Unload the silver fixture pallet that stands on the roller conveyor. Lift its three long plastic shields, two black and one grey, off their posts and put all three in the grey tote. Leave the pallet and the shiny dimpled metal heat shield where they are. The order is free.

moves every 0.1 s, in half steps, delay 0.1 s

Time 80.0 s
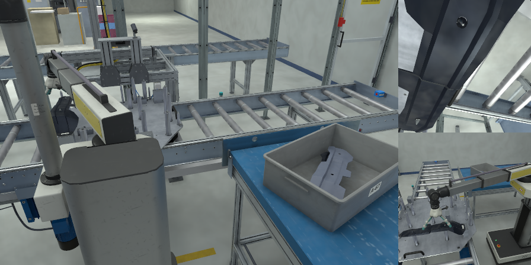C528 R286660653487599496403486480142t500391627i595555629m405555629e309598635

R500560500e499546502
R500558500e499546502
R500554500e501546503
R500546500e502546504
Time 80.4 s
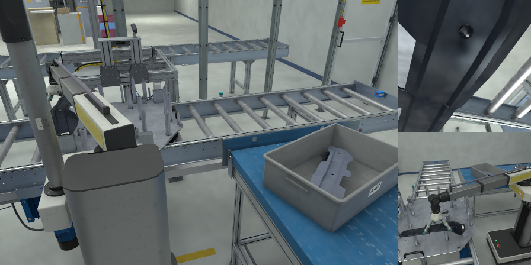C528 R286670653487599496403486480142t500391627i595555629m405555629e309608635

R500532500e502532504
hold
hold
hold
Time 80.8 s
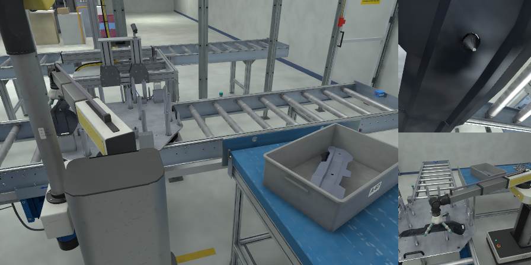C528 R286676653486599496403486480142t500391627i595555629m405555629e309615635

Rt500504503i496498503m504498503
Rt500505504i495497504m505497504
Rm504497503
Rt500504503i496498502m504498502
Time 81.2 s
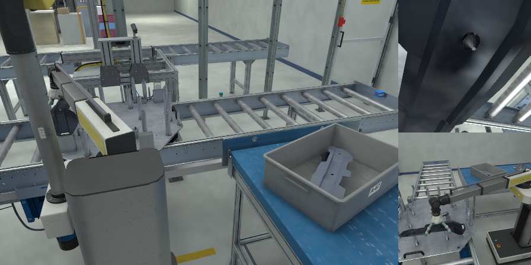C528 R286675653486599496403486480142t500395630i592553632m408553632e309615635

Rt500506505i496498502m504498502
Ri496498502m504498503
Rt500505504i496497503m504497503
Rt500505504i496497504m504497504
